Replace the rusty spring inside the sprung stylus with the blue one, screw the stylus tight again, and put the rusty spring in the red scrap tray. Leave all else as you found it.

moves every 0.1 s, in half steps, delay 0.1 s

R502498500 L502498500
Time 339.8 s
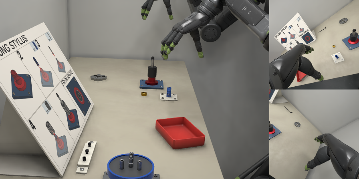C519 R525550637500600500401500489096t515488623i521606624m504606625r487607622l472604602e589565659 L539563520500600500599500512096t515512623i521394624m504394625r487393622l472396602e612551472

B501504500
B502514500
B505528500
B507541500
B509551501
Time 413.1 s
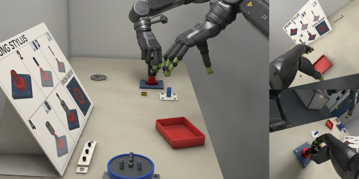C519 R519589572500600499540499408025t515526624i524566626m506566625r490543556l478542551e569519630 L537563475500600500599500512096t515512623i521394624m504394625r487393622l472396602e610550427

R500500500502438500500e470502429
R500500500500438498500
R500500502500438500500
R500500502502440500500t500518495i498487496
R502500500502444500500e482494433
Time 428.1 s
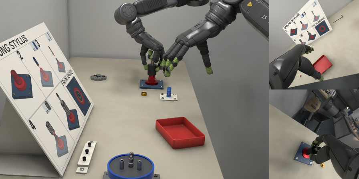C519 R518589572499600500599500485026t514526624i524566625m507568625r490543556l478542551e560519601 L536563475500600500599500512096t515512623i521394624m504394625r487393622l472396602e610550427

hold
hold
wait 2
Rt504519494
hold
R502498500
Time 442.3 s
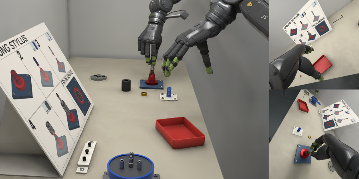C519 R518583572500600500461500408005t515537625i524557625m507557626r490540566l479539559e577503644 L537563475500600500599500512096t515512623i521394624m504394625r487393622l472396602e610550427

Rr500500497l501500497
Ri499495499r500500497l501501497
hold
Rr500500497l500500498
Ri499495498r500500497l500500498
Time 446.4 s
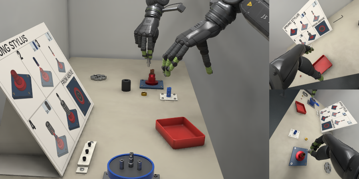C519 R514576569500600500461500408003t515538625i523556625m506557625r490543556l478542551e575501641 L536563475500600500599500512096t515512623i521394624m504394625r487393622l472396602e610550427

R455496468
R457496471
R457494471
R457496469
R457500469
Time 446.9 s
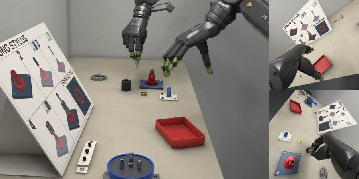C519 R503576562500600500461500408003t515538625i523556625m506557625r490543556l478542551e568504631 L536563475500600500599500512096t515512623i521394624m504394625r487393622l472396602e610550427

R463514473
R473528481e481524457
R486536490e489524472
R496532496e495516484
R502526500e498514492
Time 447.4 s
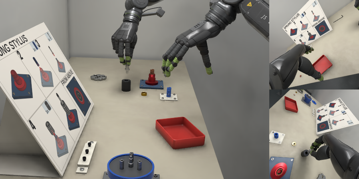C519 R495580556500600500461500408003t515538625i523556625m506557625r490543556l478542551e564509621 L536563475500600500599500512096t515512623i521394624m504394625r487393622l472396602e610550427

R504518500e496516494
R502508500e500510498
hold
R502498502
hold
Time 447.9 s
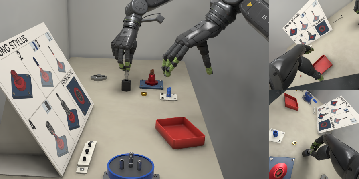C519 R495585556500600500461500408003t515538625i523556625m506557625r490543556l478542551e563512620 L537563475500600500599500512096t515512623i521394624m504394625r487393622l472396602e610551427

hold
R502500500
R502502500
R502504500
R502504502
R502504502
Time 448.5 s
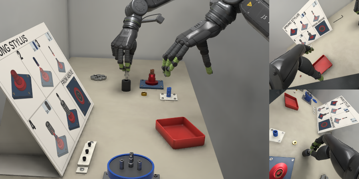C519 R495585556500600500461500408003t515538625i523556625m506557625r490543556l478542551e563512620 L536563475500600500599500512096t515512623i521394624m504394625r487393622l472396602e610551427

R502504502
R502506500
R502506500
R500506500
R500506500
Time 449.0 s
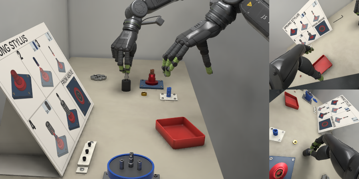C519 R495587556500600500461500408003t515538625i523556625m506557625r490543556l478542551e563513619 L537563475500600500599500512096t515512623i521394624m504394625r487393622l472396602e610551427

R502508500
R504506500
hold
R502498500
R502498500
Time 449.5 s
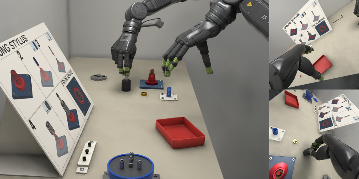C519 R495589556500600500461500408003t515538625i523556625m506557625r490543556l478542551e563515619 L536563475500600500599500512096t515512623i521394624m504394625r487393622l472396602e610551427

hold
hold
R502498500
R500500498
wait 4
Rt501506498i499496499
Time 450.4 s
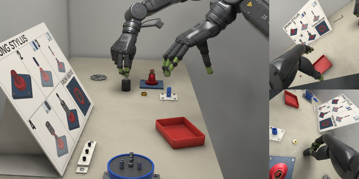C519 R494589556500600500461500408003t515538625i523556625m506556625r490543556l478542551e563515618 L537563475500600500599500512096t515512623i521394624m504394625r487393622l472396602e610551427

Rt500502500i500499500m500499500
Rt500499500i500501500m500501500
Rt500499500m500502500
Rt500499500i500502500m500503500
Rt500498500i500503500m500503500
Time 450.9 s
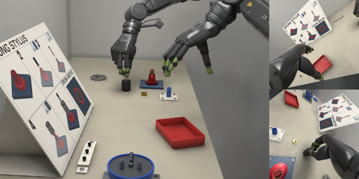C519 R494590556500600500461500408006t514536625i524557626m506558625r490543556l478542551e563515618 L537563475500600500599500512096t515512623i521394624m504394625r487393622l472396602e610551427

Rt500494500i500506500m500506500r500499501l500499501
Rt501489499i500511500m500511500r500499502l500499504
Rt501487499i500512500m500512500r500498506l500499503
Ri500509500r500499504l501499506
Rm501504500r500499507
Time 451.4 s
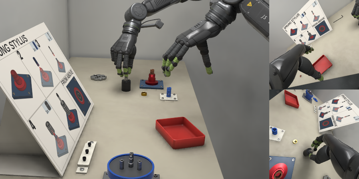C519 R494590556500600500461500408030t515525624i524569626m506570625r490541560l478540554e563515618 L537563475500600500599500512096t515512623i521394624m504394625r487393622l472396602e610551427

Rr500499505
Rl500500502
hold
hold
R502490500l500499501
R502480500
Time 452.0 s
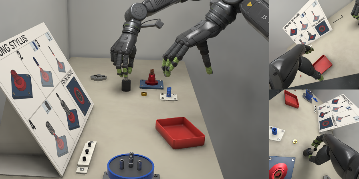C519 R494590556500600500461500408036t515521624i524572626m507572625r490540566l478540559e563515618 L537563475500600500599500512096t515512623i521394624m504394625r487393622l472396602e610551427

R502466500
R502456500
R502444500
R502434502e502460508
R502430512500502500500e506456514
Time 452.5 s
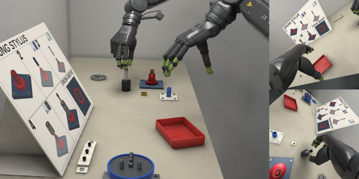C519 R494582556500600500461500408036t515521624i524572626m507572625r490540566l478539560e563511620 L537563475500600500599500512096t515512623i521394624m504394625r487393622l472396602e610551427

R501434528500504500500e507458520
R500454548500506498500
R500474562500508498500
R500490570500508500500
R500494572500508500500
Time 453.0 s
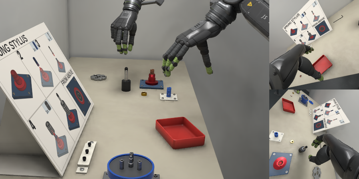C519 R494570565500600500457500410036t515521624i524572626m507572625r490540566l478539560e566503626 L537563475500600500599500512096t515512623i521394624m504394625r487393622l472396602e610550427

R500496572500508500500
R498496572500508500500e517498533
R498496570500508500500
R498494570500508500500
R500496570500508500500
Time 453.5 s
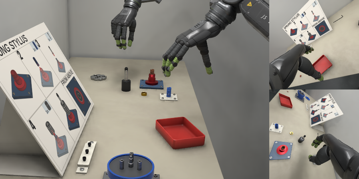C519 R493569581500600500451500413036t515521624i524572626m507572625r490540566l478539560e571503635 L537563475500600500599500512096t515512623i521394624m504394625r487393622l472396602e610550427

R500498568500508500500
R500498560500508500500
R500498550500506500500
R501496538500504500500
R501498528
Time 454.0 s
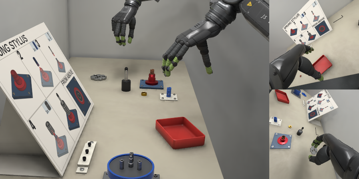C519 R492569596500600499446499416036t515521624i524572626m507572625r490540566l478539560e575505641 L537563475500600500599500512096t515512623i521394624m504394625r487393622l472396602e610550427

R502496514502502500500
hold
hold
R502498498
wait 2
Li501500500r500508501l500501501
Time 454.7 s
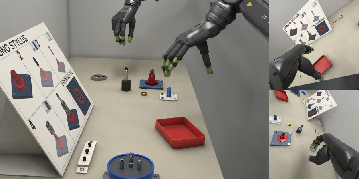C519 R492569599500600500445500417036t515521624i524572626m507572625r490540566l478539560e576505642 L536563475500600500599500512096t515512623i521394624m504394625r487393622l472396602e610550427

Li502500500m501500500r500538496l502520507
Lm502500500r502563471l505552499
Li502500500r502554450l507563471
Lr502528451l505543452
Lr501505472l502514460
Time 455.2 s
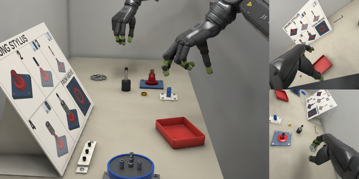C519 R492569599500600500445500417036t515521624i524572626m507572625r490540566l478539560e576505642 L536563475500600500599500512096t515512623i523395624m506394625r489459584l478457590e610550427

Ll500500484
Ll501500498
L502498504500502500500t500495501i500508501m500506500r500500498l501500497
L500500514500504500500t500489501i500514501m500511500
L497500530500508500500t500489501i500514501m500512500r500500499
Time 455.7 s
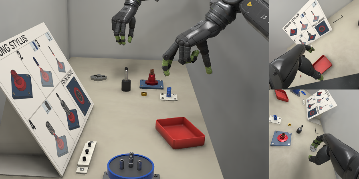C519 R492569598500600500445500417036t515521624i524572626m507572625r490540566l478539560e576505642 L536563475500600500599500511096t515510624i524400625m506397625r490460567l479462561e610550427

L494502546500512502500t500487500i500511500m500512500
L492502564500518502500t500488500i500511500m500512500
L489504582500522500500t500487500i500511500m500512500
L487502592500524500500t500487500i500511500m501512500
L487502598500526500500t500488500i500511500m501512500
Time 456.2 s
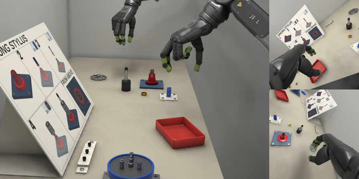C519 R492569598500600500445500417036t515521624i524572626m507572625r490540566l478539560e576505642 L534564489500600500600500498057t515490624i524419626m506416625r490460566l479461559e604552433

L487502596500526500500t500490500i500505500m500510500
L487500598502526500500t500498500i500505500m500505500
L487502598502524502500t500498500m500503500
L487504598502524502500t500498499i500503499m500502499
L485504598500526502500t501486497i499508498m500508498r500500498l500499498
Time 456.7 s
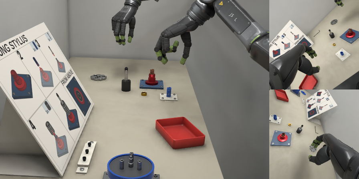C519 R492569599500600500445500417036t515521624i524572626m507572625r490540566l478539560e576505642 L530565512500600500598500478037t515480624i524429626m506428625r490460566l479461559e594553447

L485504598500526500500t500499500i500500499m500501500r500500501l500499500
L483502597500526500500t500492499i500504500m500504500r500500499l500500499
L483502597502524500500t499505501i500496501m500496501r500500501l500500501
L483502595502524502500t500504501i500497501
L485504596502526502500
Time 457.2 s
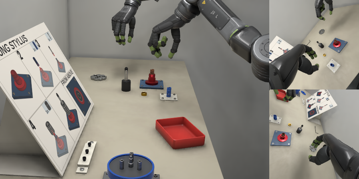C519 R492569599500600500445500417036t515521624i524572626m507572625r490540566l478539560e576505642 L525567536500600500591500458028t515474623i523432625m506431625r490460565l479461559e586551463

L485504596500526502500e476476567
Re498496496 L485502596500526500500e476468569
L485504596502524500500e474456561
L485506594502526502500e474446557
L487522586502526502500e476446549
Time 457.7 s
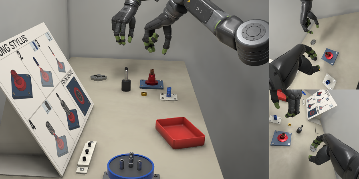C519 R492569599500600500445500417036t515521624i524572626m507572625r490540566l478539560e576504642 L521568559500600500580499440034t515478624i524429625m506429625r490460566l478461559e580544479

L492544572502526502500e485460543
L496562548502522500500e491476530
L499564522502516500500e498490514
L500554504502510500500e500498504
L500544498502506502500
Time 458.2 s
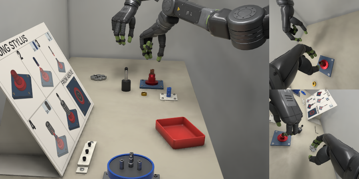C519 R492569599500600500445500417036t515521624i524572626m507572625r490540566l478539560e576504642 L519580572500600500568500427034t515478624i524429625m506429625r490460566l478461559e577536487

L500528496502504502500e498500502
hold
hold
L504498498
L504498498500500500500
hold
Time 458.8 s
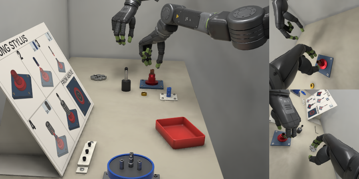C519 R492569599500600500445500416036t515521624i524572626m507572625r490540566l478539560e576504642 L519585572499600500567501425034t515478624i524429625m506429625r490460566l478461559e577536487

hold
L504496498
L504494496
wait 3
L502504498
L502510498e500496504
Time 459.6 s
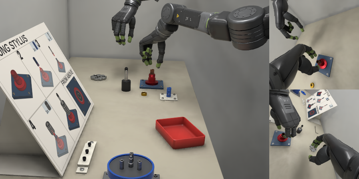C519 R492569599500600500445500417036t515521624i524572626m507572625r490540566l478539560e576504642 L519585572499600500566500425034t515478624i524429625m506429625r490460566l478461559e577536486

L504516498e498494504
L502514498e496490504
L502516498e498494504
L500514498e498494506
L500514498e498494506
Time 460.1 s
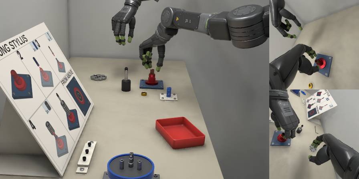C519 R492569599500600500445500417036t515521624i524572626m507572625r490540566l478539560e576504642 L519588572500600500567500425034t515478624i524429625m506429625r490460566l478461559e576535486

L502512498e498494506
L502508498
hold
hold
hold
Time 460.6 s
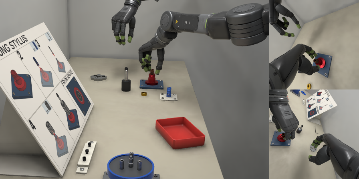C519 R492569599500600500445500416036t515521624i524572626m507572625r490540566l478539560e576504642 L518591572499600500567500425034t515478624i524429625m506429625r490460566l478461559e576534487

Lt500496500i500503500m500502500
Lt500494500i500505500m500505500
Li500505500
Lt500495500i500505500m500505500
Lt500496500i500505500m500505500
Lt500496500i500505500m500505500
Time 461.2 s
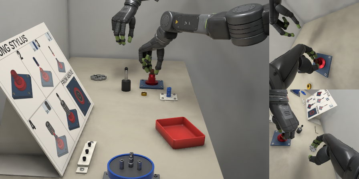C519 R492569599500600500445500417036t515521624i524572626m507572625r490540566l478539560e576504642 L518591572499600500567500425023t515472624i524434626m506434625r490460566l478461559e576534487

Lt500496500i500506500m500505500
Lt499496500i500506500m500505500
Lt499496500i500506500m500505500
Lt500495500i500506500m500505500
Lt500497499i500502499m500501499
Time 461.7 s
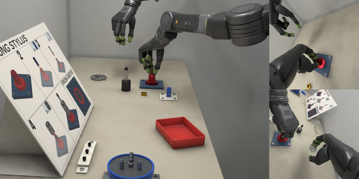C519 R492569599500600500445500417036t515521624i524572626m507572625r490540566l478539560e576504642 L518591572499600500567500425010t515467625i524442626m507441626r490460566l478461559e576534487

Lt501493497i499503498m500502498r500500498l500500499
Lt501491497i499504498m499503498r500500497l501500497
hold
Li499505499m500505499r500500497
Lm500505498r500500497l501500498
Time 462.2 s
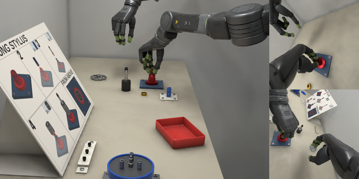C519 R492569599500600500445500417036t515521624i524572626m507572625r490540566l478539560e576504642 L518591572499600500567500425008t515465624i524443626m506441625r490460563l479461557e576534487

Ll500500498
Li499505498r500500497l500500498
Ll500500498
Lr500499497l500499498
hold
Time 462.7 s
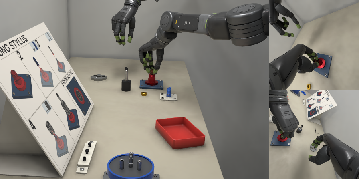C519 R492569599500600500445500417036t515521624i524572626m507572625r490540566l478539560e576504642 L518591572499600500567500425008t515466624i524444625m506442625r490460559l479460554e576534487

hold
Lr500499498l500499498
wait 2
L504494498r499498499
L504490498
L504488498
L502486498
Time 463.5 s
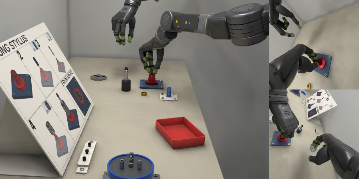C519 R492569599500600500445500417036t515521624i524572626m507572625r490540566l478539560e576504642 L519591572499600500567500425008t515466624i524444625m506442625r490457556l478459551e576534487

L502488498
L502488498
L502488498
L502488498
L504488498
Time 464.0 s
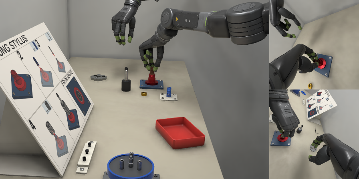C519 R492569599500600500445500416036t515521624i524572626m507572625r490540566l478539560e576504642 L519588572499600500566500425008t515466624i524444625m506442625r490457556l478459551e576533486

L504488498
L504488498
L502486498
L504486498
L502482498
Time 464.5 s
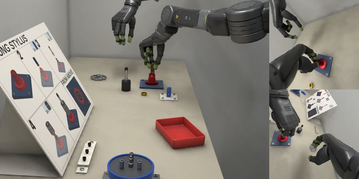C519 R492569599500600500445500417036t515521624i524572626m507572625r490540566l478539560e576504642 L519586572499600500567500425008t515466624i524444625m506442625r490457556l478459551e575532486

L504482496
L502480496
hold
L502492498
hold
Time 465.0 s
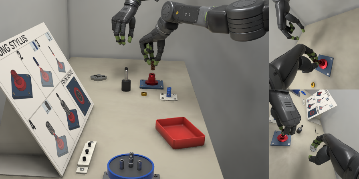C519 R492569599500600500445500417036t515521624i524572626m507572625r490540566l478539560e576504642 L519583571499600500567500425008t515466624i524444625m506442625r490457556l478459551e575530485

hold
L506492490500498500500
L511486482500496500500
L515476468500490500500
L521472461500486500500
L528468445500482500500
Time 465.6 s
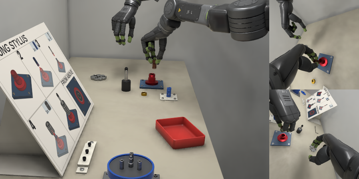C519 R492569599500600500445500417036t515521624i524572626m507572625r490540566l478539560e576504642 L520581569500600500569500427008t515466624i524444625m506442625r490457556l478459551e575530482

L534472431500478500500e502488428
L537482419500474500500e507492422
L537494415500472498500e513500424
L537504415500472498500e518508429
L535508417500472498500e522512431
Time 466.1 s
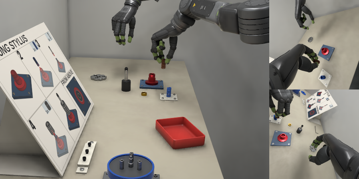C519 R492569599500600500445500416036t515521624i524572626m507572625r490540566l478539560e576504642 L527576553499600500581501441008t515466624i524444625m506442625r490457556l478459551e576528464

L533510419500474500500e524510435
L533510417500474500500
L533508417498474500500
L533508415498472498500
L533508417500472498500
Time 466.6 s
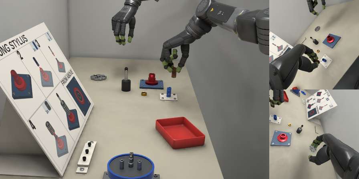C519 R492569599500600500445500417036t515521624i524572626m507572625r490540566l478539560e576504642 L536579532499600500593501462008t515466624i524444625m506442625r490457556l478459551e582531448

L533508415500472500500
L531508417500472500500e536502443
L531510417498472500500e538500443
L531508419498474498500e538498447
L531506419498474500500e544502447
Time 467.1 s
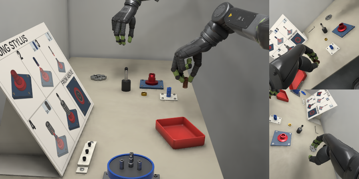C519 R492569599500600500445500416036t515521624i524572626m507572625r490540566l478539560e576504642 L543581513499600500599501484008t515466624i524444625m506442625r490457556l478459551e591532434

L531506417500474500500e548498448
L531508417500472500500
L529508425500476498500
L526508439500480498500
L520504455500486500500
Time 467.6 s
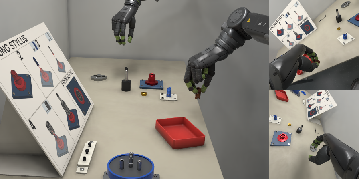C519 R492569598500600500445500417036t515521624i524572626m507572625r490540566l478539560e576504642 L550583494500600500600500505008t515466624i524444625m506442625r490457556l478459551e602532422

L513502470500490500500
L507500482498494500500
hold
hold
L502498500
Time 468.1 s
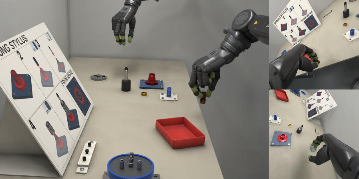C519 R492569599500600500445500417036t515521624i524572626m507572625r490540566l478539560e575504642 L552584489500600500599500511008t515466624i524444625m506442625r490457556l478459551e607532419

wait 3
L502500500
hold
hold
L502498500
hold
hold
R506498490i500499500
R513498480500498500500t500505500i500497500m500498500r500500499l501501499
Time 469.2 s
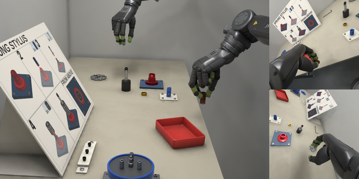C519 R492569599500600500445500417036t515521624i524572626m507572625r490540566l478539560e575504642 L552584489500600499599500511008t515466624i524444625m506442625r490457556l478459551e607533419

R523500469t500501500i500498500r500500501l501500500
R529500459500496500500t500502500i500498500r500500501
R538500445500496500500t500499500i500501500
R544500433500494500500e502482500
R548500428500494500500i500501500
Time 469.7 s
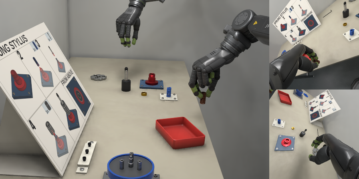C519 R498570590500600500447500415032t515523624i524570626m507571625r490540566l479539560e576503643 L552584489500600499599500511008t515466624i524444625m506442625r490457556l478459551e607533419

R549500426498494500500
R548502428498494500500
R548504428500494500500
R550504430500494500500e491476484
R550502428500494500500e489474480
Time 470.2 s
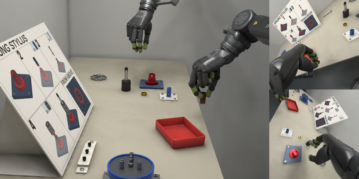C519 R509571573500600500451500413033t515523624i524571626m507571625r490540566l479539560e576499642 L552584489500600500599500511008t515466624i524444625m506442625r490457556l478459551e607533419

R552502428500494500500
R554502428500494500500
R552500428500494500500 Lt501491497
R550502430500494500500e481474463
R550504428500494500500e479480461
